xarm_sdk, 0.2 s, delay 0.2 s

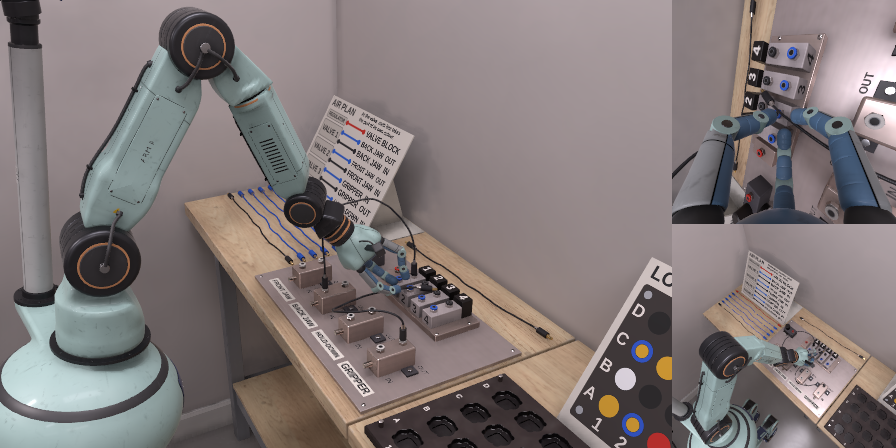R 480 -165 75, 59 -36 -72, -62 37 -69, 19, tips 0 -18 146, 15 9 147, -15 9 146. Camera -279 -1015 755, 53 73 -44, 81 -59 -2
arm.set_servo_cartesian([479.8, -164.7, 74.7, -136.0, -0.2, -121.3])
arm.set_gripper_position(116)
arm.move_thumb(0.0, -17.9, 146.4)
arm.move_index(15.1, 8.8, 146.8)
arm.move_middle(-15.1, 9.1, 146.4)

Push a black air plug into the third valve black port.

arm.set_servo_cartesian([486.8, -169.6, 66.5, -134.5, -0.2, -119.3])
arm.move_thumb(0.0, -18.0, 146.4)
arm.move_index(15.1, 8.9, 146.8)
arm.move_middle(-15.2, 9.2, 146.4)
